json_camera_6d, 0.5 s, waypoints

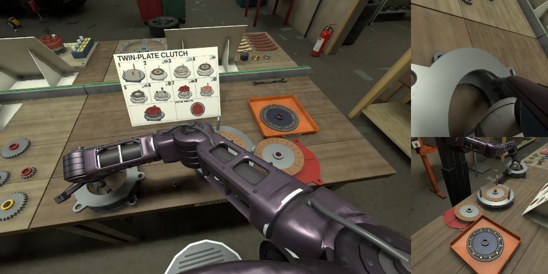R -317 155 552, 21 69 69, -67 -42 61, 81, tips 21 -2 106, 14 114 88, -1 117 98, -15 109 95, -32 103 71. Base. Head -13 52. Camera 1434, 0 -61 -79
{"arm": {"position": [-0.317, 0.155, 0.552], "rotation": [-0.713, 0.590, -0.380, -0.671, -0.415, 0.615], "gripper": 0.081, "thumb": [0.021, -0.002, 0.106], "index": [0.014, 0.114, 0.088], "middle": [-0.001, 0.117, 0.098], "ring": [-0.015, 0.109, 0.095], "little": [-0.032, 0.103, 0.071]}, "base": [0.000, 0.000, 0.000], "head": [-0.231, 0.907]}

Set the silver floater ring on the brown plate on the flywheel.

{"arm": {"position": [-0.317, 0.145, 0.542], "rotation": [-0.714, 0.609, -0.345, -0.668, -0.446, 0.595], "gripper": 0.081, "thumb": [0.024, -0.031, 0.091], "index": [0.017, 0.121, 0.081], "middle": [-0.004, 0.125, 0.090], "ring": [-0.019, 0.115, 0.089], "little": [-0.032, 0.103, 0.071]}, "base": [0.000, 0.000, 0.000], "head": [-0.231, 0.907]}
